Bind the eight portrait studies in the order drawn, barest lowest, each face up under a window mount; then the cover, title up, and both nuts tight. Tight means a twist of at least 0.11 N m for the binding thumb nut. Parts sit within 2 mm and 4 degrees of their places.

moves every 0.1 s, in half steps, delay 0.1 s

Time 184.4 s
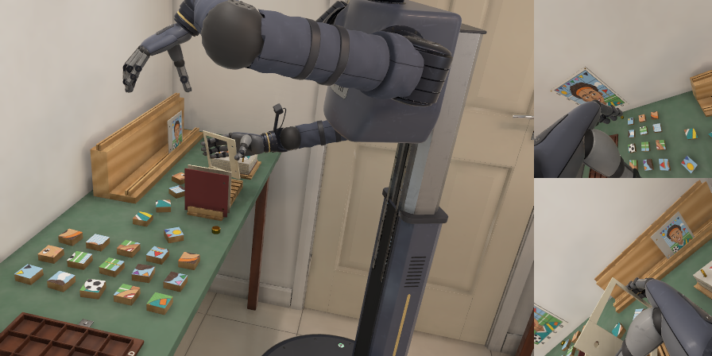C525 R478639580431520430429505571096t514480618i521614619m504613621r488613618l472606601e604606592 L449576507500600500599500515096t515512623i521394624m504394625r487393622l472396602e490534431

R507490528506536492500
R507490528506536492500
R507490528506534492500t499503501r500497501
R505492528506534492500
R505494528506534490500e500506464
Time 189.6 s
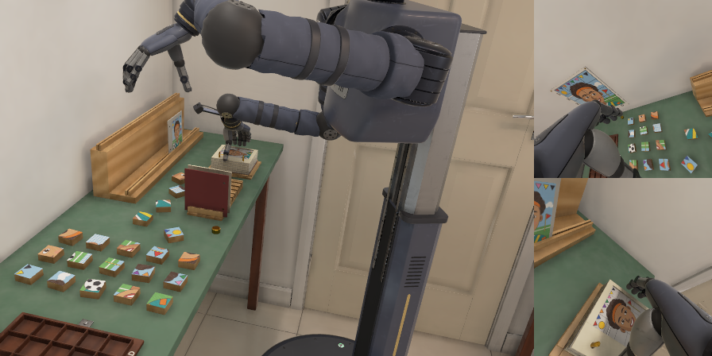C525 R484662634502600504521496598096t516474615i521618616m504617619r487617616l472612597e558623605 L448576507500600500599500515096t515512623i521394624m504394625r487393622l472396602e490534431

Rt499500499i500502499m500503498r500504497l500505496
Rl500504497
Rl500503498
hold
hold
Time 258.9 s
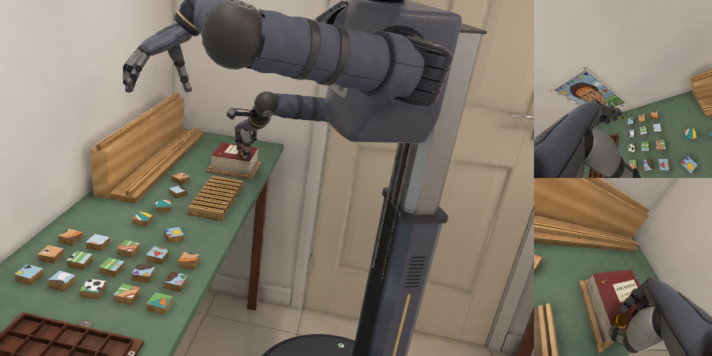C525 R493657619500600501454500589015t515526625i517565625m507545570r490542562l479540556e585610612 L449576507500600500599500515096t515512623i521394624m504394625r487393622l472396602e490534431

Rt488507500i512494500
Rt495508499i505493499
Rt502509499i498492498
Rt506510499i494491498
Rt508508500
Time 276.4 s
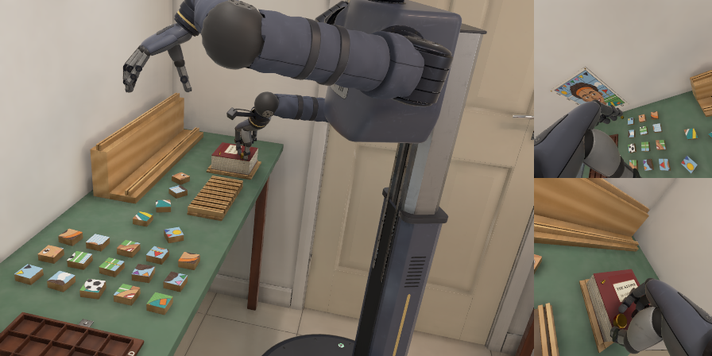C525 R494657619500600501454500589014t511526625i522565625m507545570r490542562l479540556e585610612 L448576507500600500599500515096t515512623i521394624m504394625r487393622l472396602e490534431

Rt491507500i509493500
Rt498508499i502492499
Rt504509499i496492498
Rt506510499i494492498
Rt507507500i496495499
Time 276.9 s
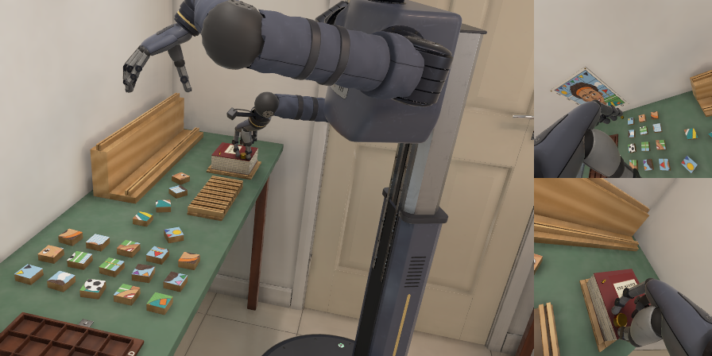C525 R494657618500600500454500589002t504533625i527554623m507545570r490542562l479540556e585611612 L449576507500600500599500515096t515512623i521394624m504394625r487393622l472396602e490534431

Rt507506499i497498499
Rt508506499i497498499
Rt509506498i496498498
Rt509506498i495498498
Rt510507498i495498499
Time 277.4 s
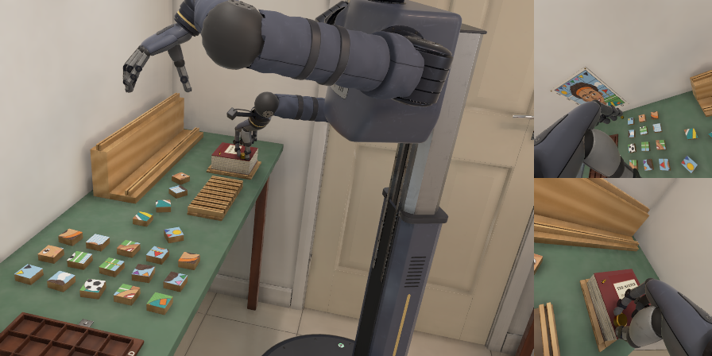C525 R494657618500600500454500589005t509531625i523557624m507545570r490542562l479540556e585611612 L448576507500600500599500515096t515512623i521394624m504394625r487393622l472396602e490534431

Rt509507498i495497499
Rt508508498i496496499
hold
Rt502499500i498503500
Rt500495500i498506500
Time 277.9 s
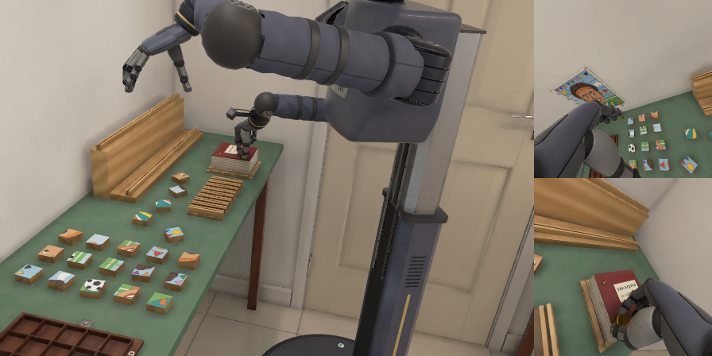C525 R493657619500600500454500589007t518530625i516560625m507545570r490542562l479540556e585611612 L448576507500600500599500515096t515512623i521394624m504394625r487393622l472396602e490534431

hold
Rt495496500i503503500
Rt489500500i510499500
Rt485505500i514495500
Rt488507500i512494500
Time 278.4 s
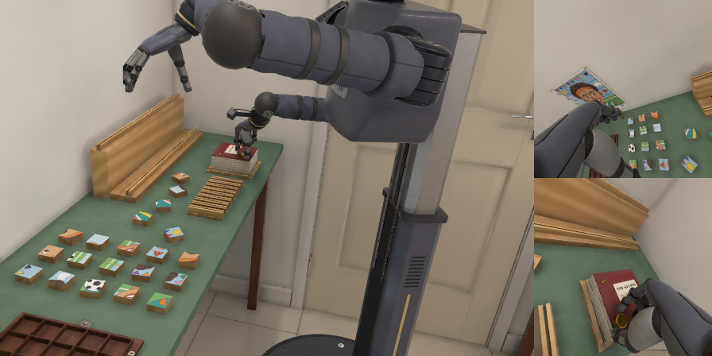C525 R493657619500600500454500589013t507527625i525564625m507545570r490542562l479540556e585610612 L448576507500600500599500515096t515512623i521394624m504394625r487393622l472396602e490534431

Rt495508499i504493499
Rt503508499i498492499
Rt507510499i495491498
Rt508508500i496494499
Rt507507499i497497499
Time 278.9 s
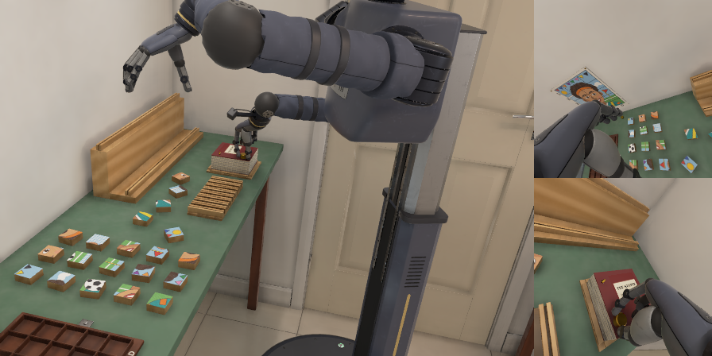C525 R494657619500600500454500589002t504533625i527554624m507545570r490542562l479540556e585610612 L449576507500600500599500515096t515512623i521394624m504394625r487393622l472396602e490534431

Rt507506499i497498499
Rt508506498i496498498
Rt509506498i495498498
Rt509506498i494498498
Rt509507498i494497498
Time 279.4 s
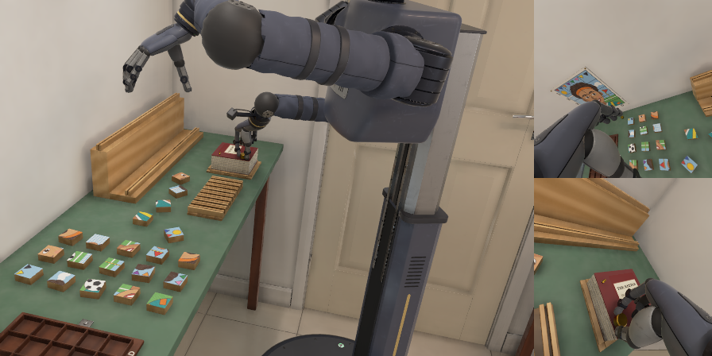C525 R493657618500600500454500589006t510530625i522558624m507545570r490542562l479540556e585611612 L448576507500600500599500515096t515512623i521394624m504394625r487393622l472396602e490534431

Rt508508498i495496499
Rt507508498
Rt503500499i498502500
Rt501496500i498504500
Rt500495500i499506500
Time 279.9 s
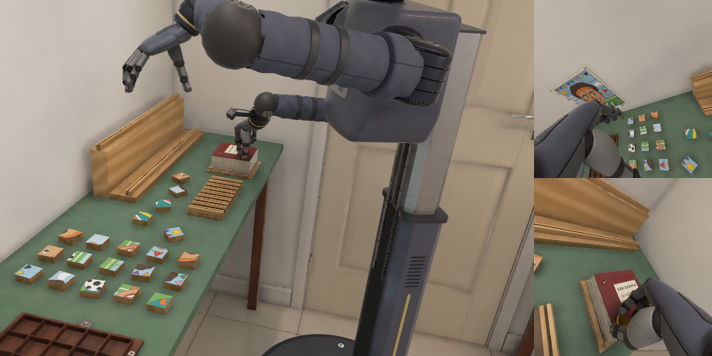C525 R493657619500600501454500589009t518529624i516562625m507545570r490542562l479540556e585611612 L448576507500600500599500515096t515512623i521394624m504394625r487393622l472396602e490534431

Rt497496500i501504500
Rt491499500i507501500
Rt486503500i512497500
Rt486506500i513494500
Rt492507500i508493500
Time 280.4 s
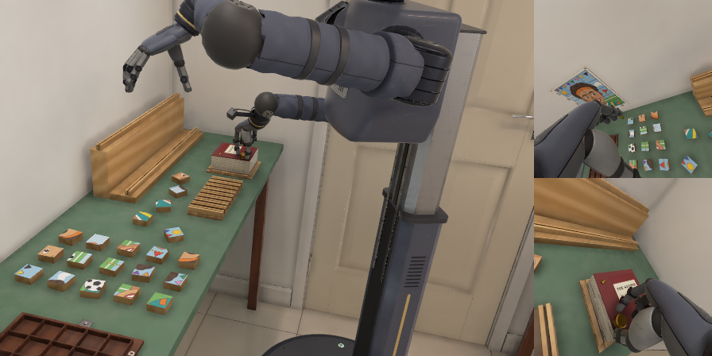C525 R493657619500600500454500589010t504528625i527562625m507545570r490542562l479540556e585610612 L448576507500600500599500515096t515512623i521394624m504394625r487393622l472396602e490534431

Rt500508500i501493499
Rt506509499i496492498
Rt507510499i495492498
Rt507507499i496496499
Rt507506499
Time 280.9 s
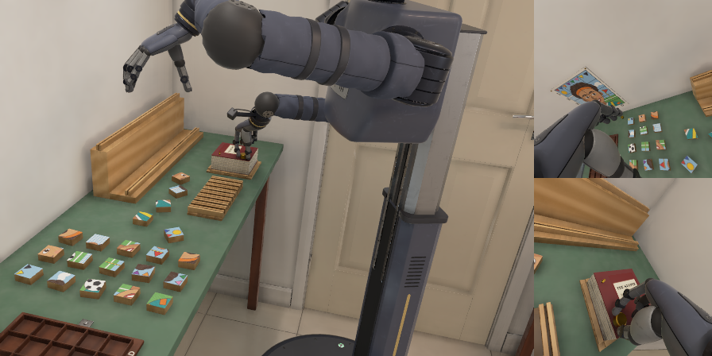C525 R494657618500600500454500589002t504533625i527554624m507545570r490542562l479540556e585610612 L449576507500600500599500515096t515512623i521394624m504394625r487393622l472396602e490534431

Rt508506499i496498499
Rt509506498i496498498
Rt510506498i495498498
Rt510507498i495497498
Rt509507498i495496498
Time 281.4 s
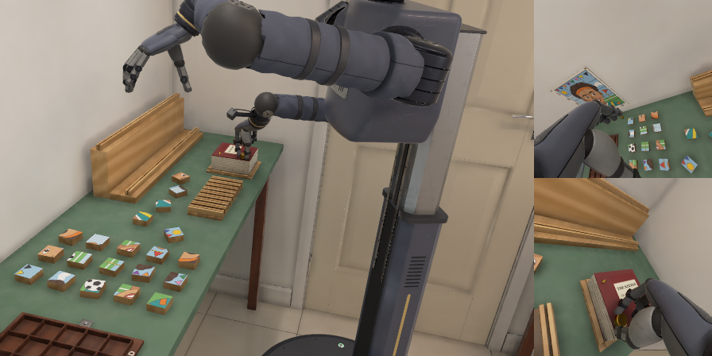C525 R493657619500600500454500589007t512530625i521558624m507545570r490542562l479540556e585611612 L448576507500600500599500515096t515512623i521394624m504394625r487393622l472396602e490534431

Ri496495498
Rt505508497
Rt502498499i498503500
Rt501495500i498506501
Rt499495500i499506500
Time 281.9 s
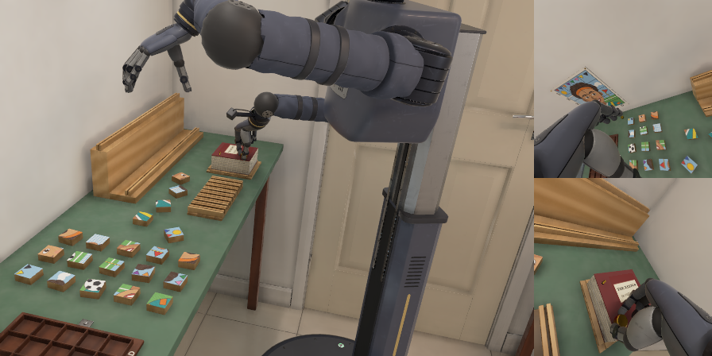C525 R493657619500600501454500589010t518528624i516562625m507545570r490542562l479540556e585611612 L448576507500600500599500515096t515512623i521394624m504394625r487393622l472396602e490534431

Rt494497500i505503500
Rt488501500i511499500
Rt485505500i514495500
Rt489507500i510493500
Rt496508500i503493499
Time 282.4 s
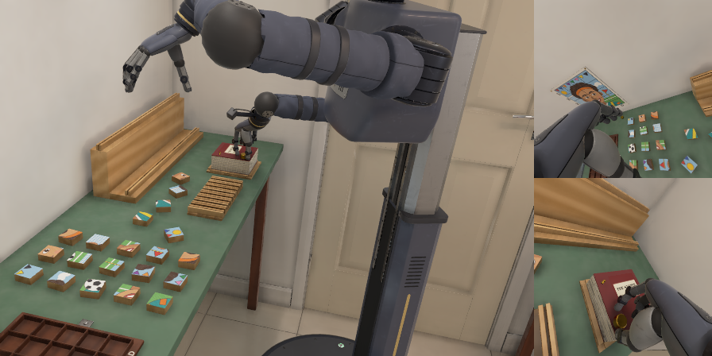C525 R493657619500600500454500589009t502529624i530561625m507545570r490542562l479540556e585610612 L448576507500600500599500515096t515512623i521394624m504394625r487393622l472396602e490534431

Rt504509500i497492499
Rt507510499i495491498
Rt508507500i496494499
Rt507506499i497497499
Rt507506499i496498499
